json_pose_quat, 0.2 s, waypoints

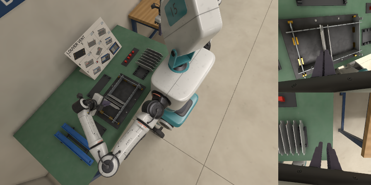R 399 -370 153, 0 0 -100, -8 -100 0, 14. L 347 345 123, 4 -41 -91, 8 -91 41, 2. Base. Camera -31 382 929, 29 -26 -92, -78 -62 -7
{"right": {"position": [0.399, -0.370, 0.153], "rotation": [0.001, 0.999, -0.038, -0.002], "gripper": 0.014}, "left": {"position": [0.347, 0.345, 0.123], "rotation": [0.208, 0.977, 0.045, 0.012], "gripper": 0.002}, "base": [0.000, 0.000, 0.000]}

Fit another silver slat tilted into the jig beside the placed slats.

{"right": {"position": [0.400, -0.370, 0.152], "rotation": [0.002, 0.999, -0.038, -0.002]}, "left": {"position": [0.347, 0.351, 0.084], "rotation": [0.215, 0.975, 0.047, 0.011], "gripper": 0.000}, "base": [0.000, 0.000, -0.001]}
